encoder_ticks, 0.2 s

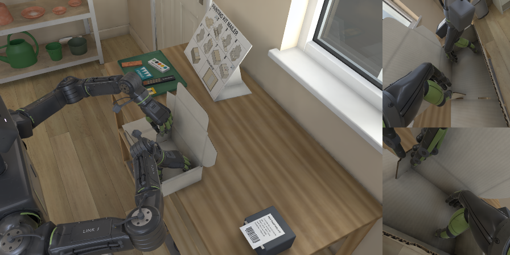R joints 102 25 -102 102 62 -72 81, 533 -43 817, 1 0 -100, 100 4 1, 78, tips 14 0 124, 21 94 125, 4 92 125, -12 94 122, -27 95 107. L joints 80 37 -61 92 84 -70 -16, 554 98 884, 18 -1 -98, -43 90 -9, 6, tips 15 -30 122, 21 -53 126, 4 -50 125, -12 -49 121, -27 -51 108. Torso joints 234. Base. Camera 215 -768 1843, 34 62 -71, 89 -46 2
3207,2336,893,3203,2750,1225,2967,78,14,0,124,21,94,125,4,92,125,-12,94,122,-27,95,107,2957,2472,1358,3092,3004,1248,1865,6,15,-30,122,21,-53,126,4,-50,125,-12,-49,121,-27,-51,108,234,0,0,2048

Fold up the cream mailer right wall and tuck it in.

3194,2335,884,3202,2746,1233,2969,79,16,1,124,21,94,125,5,96,126,-12,93,122,-27,95,107,2958,2522,1376,3149,2959,1257,2022,63,15,-1,124,20,-82,125,4,-82,125,-13,-86,121,-29,-82,111,234,0,0,2048
